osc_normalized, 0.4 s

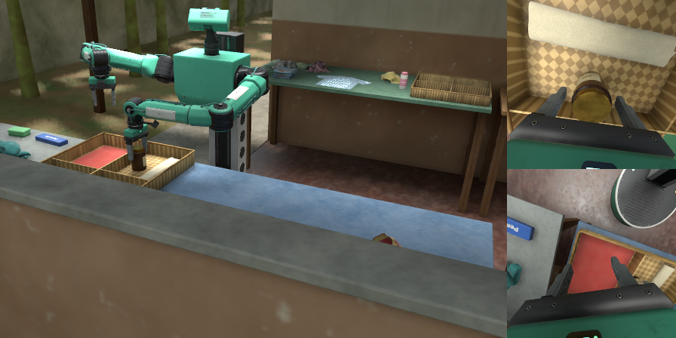R 421 -366 231, 0 0 -100, -50 87 0, 70. L 550 -102 77, 0 0 -100, 100 1 0, 90. Base. Camera 2148 1121 903, -84 -36 -41, -40 92 2

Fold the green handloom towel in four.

[0.000, 0.000, 0.000, 0.000, 0.000, 0.000, -0.28, 0.005, 0.018, 0.380, 0.000, -0.001, -0.013, -0.63, 0.000, 0.000, 0.000]
